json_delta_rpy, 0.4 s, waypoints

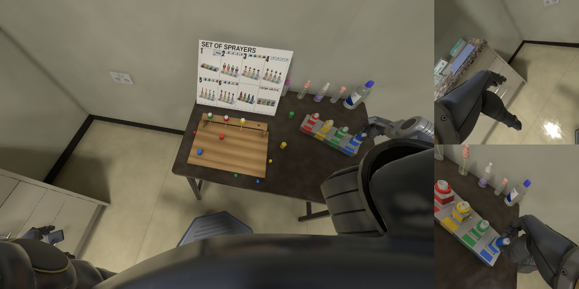R 338 -704 102, -1 0 -100, 81 -59 0, 15, tips 14 32 124, 24 62 125, 6 61 124, -9 40 59, -21 39 54. L 179 430 165, 0 0 -100, -77 -64 0, 96, tips 15 12 123, 21 -106 124, 4 -106 125, -13 -107 122, -28 -104 102. Base. Camera 94 -16 743, 46 -10 -88, -21 -98 0

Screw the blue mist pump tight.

{"right": {"position": {"x": 1.9, "y": 0.6, "z": -0.6}, "rotation": {"roll": 0.2, "pitch": -0.2, "yaw": -38.3}, "grip": 0.00, "thumb": {"thumb_x": 3.8, "thumb_y": 18.1, "thumb_z": -6.1}, "index": {"index_x": -1.9, "index_y": -10.5, "index_z": -3.4}, "middle": {"middle_x": -0.2, "middle_y": -8.2, "middle_z": -3.2}, "ring": {"ring_x": -0.8, "ring_y": 0.5, "ring_z": -2.5}, "little": {"little_x": -0.3, "little_y": 1.8, "little_z": -2.9}}, "left": {"position": {"x": -0.1, "y": -0.2, "z": 0.0}, "rotation": {"roll": -0.1, "pitch": 0.0, "yaw": 0.0}}, "base": {"forward": 0.1, "left": -0.1, "turn_left": 0.0}}
